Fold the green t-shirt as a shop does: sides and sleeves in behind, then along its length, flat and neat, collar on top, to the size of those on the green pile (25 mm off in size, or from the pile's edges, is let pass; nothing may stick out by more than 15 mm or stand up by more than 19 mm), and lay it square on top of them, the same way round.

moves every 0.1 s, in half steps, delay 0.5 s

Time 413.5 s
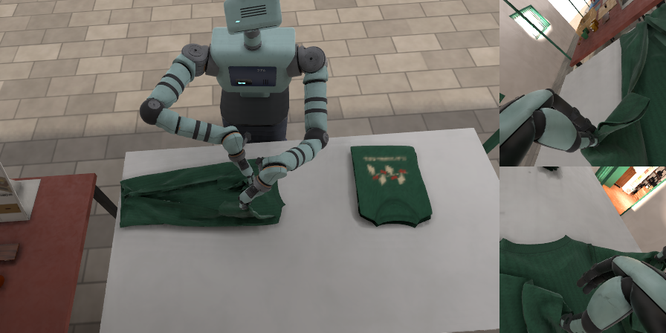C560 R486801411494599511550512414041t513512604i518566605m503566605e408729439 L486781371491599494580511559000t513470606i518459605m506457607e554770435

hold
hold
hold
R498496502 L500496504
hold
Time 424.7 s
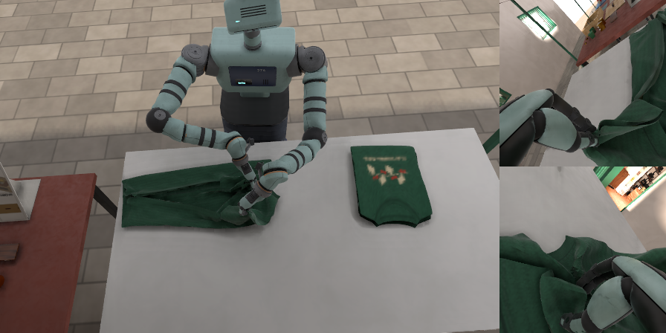C560 R488811412497600507549507413040t513513604i518565605m503566605e410738438 L486780366489599492578514561000t513470606i518459605m506457607e552768435

R498472504502500500500
R498474504502500500500
R498480504
R500490504
hold
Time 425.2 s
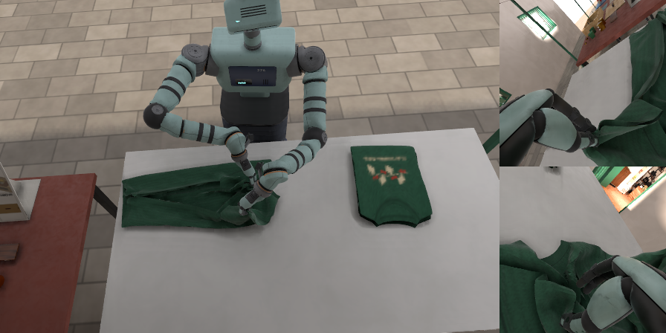C560 R488805413496600508549509413040t513513604i518565605m503566605e409733439 L486780366489599492578514561000t513470606i518459605m506457607e552768435

hold
L504498490498496502500
L508500478496494504500
L510500474494494506500
L510502474494494506500
L512504474494494506500
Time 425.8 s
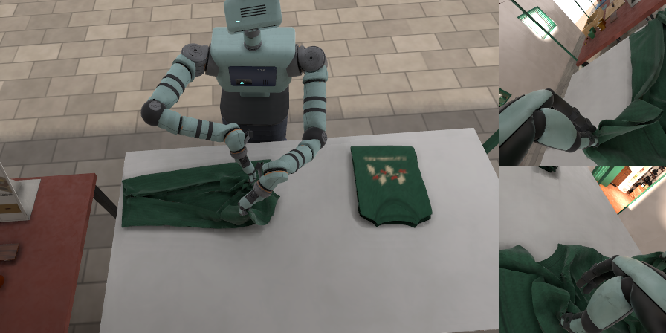C560 R487800414496599509549510413040t513513604i518565605m503566605e408729439 L486780366489599492578514561000t513470606i518459605m506457607e552768435

L512502476494494504500
L512502476494492504500
L512504476494492506500
L512506478494494506500
L512506478494494506500
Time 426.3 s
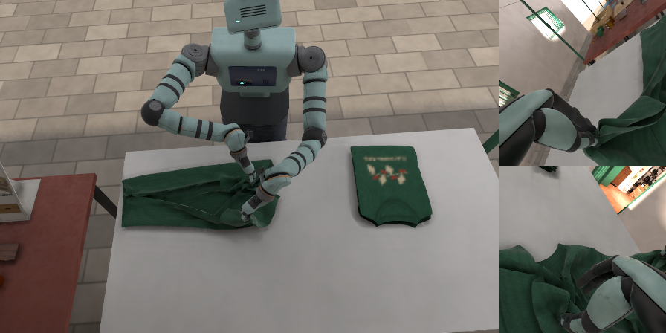C560 R487800414496599509549510413040t513513604i518565605m503566605e408729439 L487781360485598488575519563000t513470606i518459605m506457607e552768434

L512506476492492506500
L512506478492492506500
L512508480492492506500
L514510480492492506500
L514510480492492504500
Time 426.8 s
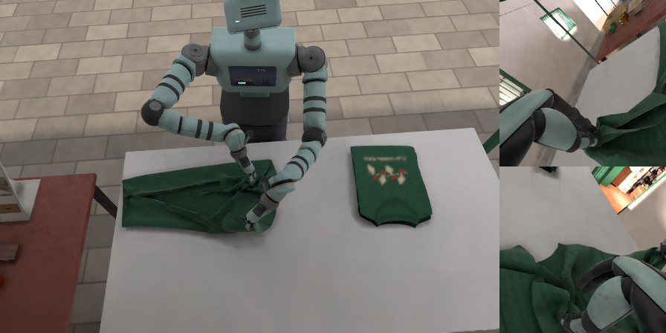C560 R487800414496599509549510413040t513513604i518565605m503566605e408729439 L490783352481597483570526567000t512470606i518459605m506457607e552767434

L514510480494492504500
L514512480494492506500
L512512482492492506500
L508506492
L504498500
